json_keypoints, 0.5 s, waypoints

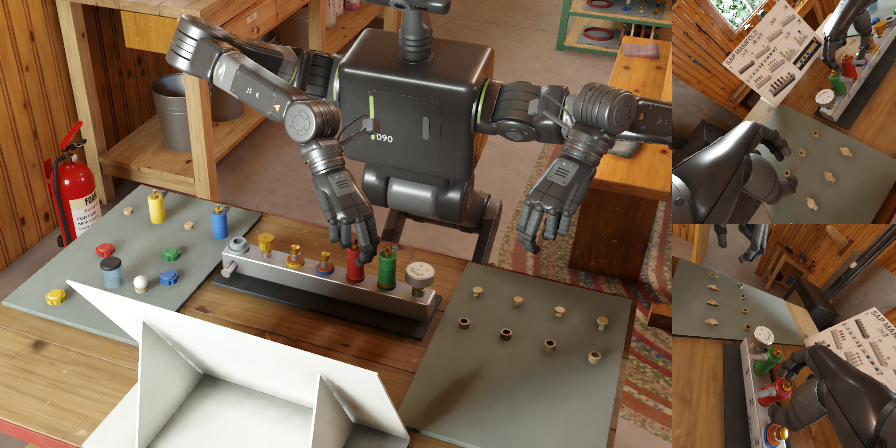R 507 51 109, 4 6 -100, 63 77 7, 42, tips 15 18 124, 23 75 125, 6 75 125, -10 41 64, -22 40 57. L 440 336 163, 0 0 -100, -93 38 0, 29, tips 15 -25 124, 23 -68 125, 6 -69 125, -10 -40 66, -22 -39 60. Base. Camera 1540 442 896, -77 -32 -56, -38 92 0
{"right": {"points": [502.6, 44.2, 228.4, 487.4, 27.1, 106.6, 526.5, 75.3, 110.8], "thumb": [15.1, 17.9, 124.4], "index": [23.3, 74.8, 125.3], "middle": [6.0, 75.4, 125.4], "ring": [-9.9, 41.0, 64.4], "little": [-21.5, 39.6, 57.1]}, "left": {"points": [439.7, 336.1, 282.7, 417.3, 345.2, 162.7, 462.2, 326.8, 162.7], "thumb": [14.7, -24.9, 124.1], "index": [23.2, -68.4, 125.1], "middle": [6.4, -68.6, 124.8], "ring": [-9.8, -39.9, 65.9], "little": [-21.6, -38.7, 59.7]}, "base": [0.0, 0.0, 0.000]}

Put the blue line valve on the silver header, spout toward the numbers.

{"right": {"points": [497.1, 24.6, 287.1, 482.3, 7.6, 165.2, 521.2, 55.4, 169.5], "thumb": [14.4, 17.6, 124.4], "index": [23.3, 74.7, 125.3], "middle": [6.0, 75.4, 125.5], "ring": [-9.9, 41.0, 64.6], "little": [-21.4, 39.6, 59.4]}, "left": {"points": [439.7, 335.3, 282.7, 417.8, 345.1, 162.7, 461.7, 327.0, 162.6], "thumb": [14.8, -25.0, 124.1], "middle": [6.4, -68.5, 124.8], "ring": [-9.9, -39.9, 65.8], "little": [-21.4, -38.7, 59.8]}, "base": [0.0, 0.6, 0.000]}
